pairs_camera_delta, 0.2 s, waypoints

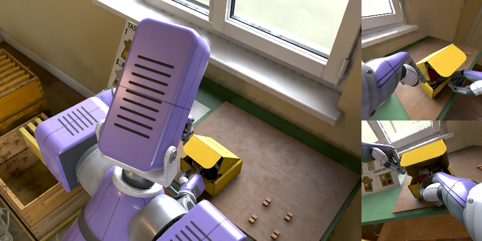R 0 189 1225, -43 -5 90, 84 -39 37, 0, tips 33 78 94, 28 110 121, 5 40 64, -10 37 59. L 19 74 1245, 18 93 33, -93 27 -25, 0, tips 9 -51 121, 19 -40 121, 6 -45 63, -10 -43 56. Base. Camera 1071, 0 -69 -72

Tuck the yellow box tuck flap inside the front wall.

R: position x=+8 y=+0 z=-27 rotation rx=+0.0 ry=+0.1 rz=+0.1 thumb thumb_x=+0 thumb_y=+1 thumb_z=+0 index index_x=+1 index_y=+5 index_z=-2 middle middle_x=+0 middle_y=+0 middle_z=+0 ring ring_x=+0 ring_y=+0 ring_z=+0 | L: position x=+1 y=+0 z=+0 rotation rx=+0.1 ry=+0.0 rz=-0.1 thumb thumb_x=+8 thumb_y=-12 thumb_z=-4 index index_x=+2 index_y=+9 index_z=-5 middle middle_x=+0 middle_y=+0 middle_z=+0 ring ring_x=+0 ring_y=+0 ring_z=+0 | base forward=-1 left=+0 turn_left=+0.0
